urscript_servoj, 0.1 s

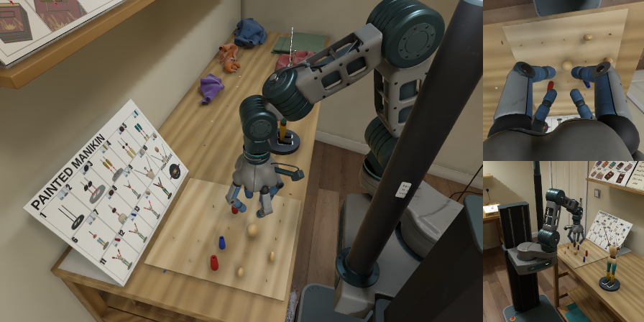R joints -45 -68 10 120 0 50 -17, 53 415 138, 1 0 -100, -63 78 -1, 46, tips 0 -33 158, 33 0 157, 0 32 157, -32 0 157. Torso joints 594. Base. Camera -446 306 758, 70 20 -68, 28 -96 0
servoj([-0.7901, -1.1786, 0.1767, 2.0977, 0.0051, 0.8726, -0.2896])
rq_move(181)
set_thumb([0.000, -0.033, 0.158])
set_index([0.033, 0.000, 0.157])
set_middle([0.000, 0.032, 0.157])
set_ring([-0.032, 0.000, 0.157])
set_torso([0.594])
set_base([0.000, 0.000, 0.0000])

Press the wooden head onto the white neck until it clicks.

servoj([-0.7921, -1.1826, 0.2589, 2.1303, 0.0019, 0.7512, -0.2829])
set_thumb([0.000, -0.034, 0.158])
set_index([0.033, 0.000, 0.158])
set_middle([0.000, 0.033, 0.157])
set_base([0.000, 0.000, -0.0003])
